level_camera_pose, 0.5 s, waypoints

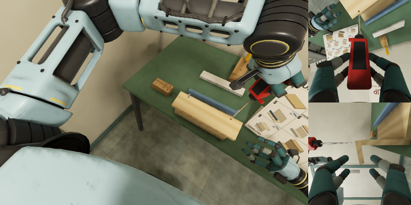R 366 512 146, -71 0 70, 0 100 0, 48, tips 19 -32 131, 19 32 131, -19 32 131, -19 -32 131. L 310 267 252, 62 75 24, -35 -1 94, 34, tips 18 24 131, 19 -26 131, -19 -27 130, -19 24 131. Base. Head 27 56. Camera 677, 0 83 55, 100 0 0
R592628287429500570500600500048t500500500i500500500m500500500r500500500 L577567313562575524465499594034t500500500i500500500m500500500r500500500 B500500500 E500500

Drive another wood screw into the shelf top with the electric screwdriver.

R578628300429500570500600500047m500499499 L577567313562575524465499594020t500464484i501552463m501551460r501449461
